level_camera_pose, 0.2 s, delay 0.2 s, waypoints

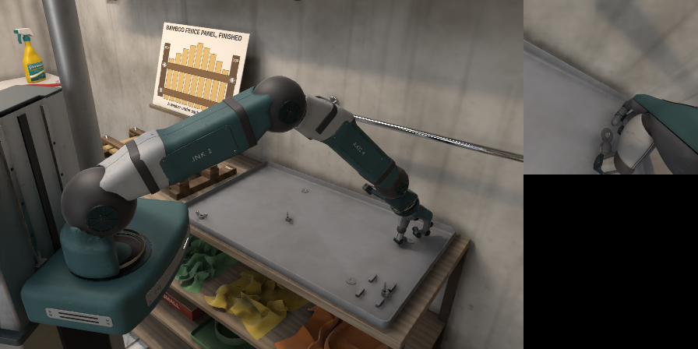R 389 646 877, 0 100 0, 92 0 40, 20, tips 17 22 107, 17 71 108, 6 43 74. Base. Camera 650, 0 46 89, 100 0 0
R597661469500600500592500540020t500500500i500500500m500500500 B500500500

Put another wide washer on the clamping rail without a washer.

R597663469500600500592500540020m500500499 B500500501
